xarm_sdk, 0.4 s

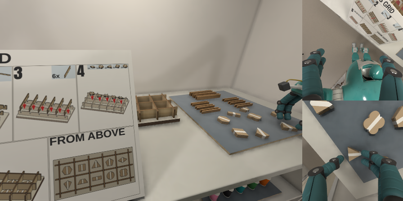R 34 -625 46, 0 0 -100, 52 -85 0, 41, tips 0 -30 146, 12 28 147, -12 28 147. L 338 154 454, 0 0 -100, 0 -100 0, 126, tips 0 75 145, 12 -74 147, -12 -74 147. Base. Head -46 25. Camera 171 -66 264, 63 -65 -42, -72 -70 0
right.set_servo_cartesian([33.8, -624.8, 45.8, -179.8, 0.0, 31.3])
right.set_gripper_position(273)
right.move_thumb(0.0, -29.6, 145.9)
right.move_index(11.5, 28.0, 147.3)
right.move_middle(-11.5, 28.0, 147.0)
left.set_servo_cartesian([338.3, 154.0, 454.3, -180.0, 0.0, 0.0])
left.set_gripper_position(850)
left.move_thumb(0.0, 75.1, 145.4)
left.move_index(11.5, -74.1, 146.5)
left.move_middle(-11.5, -74.1, 146.5)
base.move(0.0, 0.0, 0.0)
head.move(-45.7, 25.1)

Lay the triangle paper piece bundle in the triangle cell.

right.set_servo_cartesian([34.3, -625.4, 37.3, -179.8, 0.0, 31.3])
right.set_gripper_position(275)
right.move_thumb(0.0, -29.8, 145.9)
right.move_index(11.5, 27.3, 147.2)
right.move_middle(-11.5, 27.8, 147.0)
left.set_servo_cartesian([338.3, 154.0, 454.2, -179.9, 0.0, 0.0])
head.move(-45.7, 25.0)
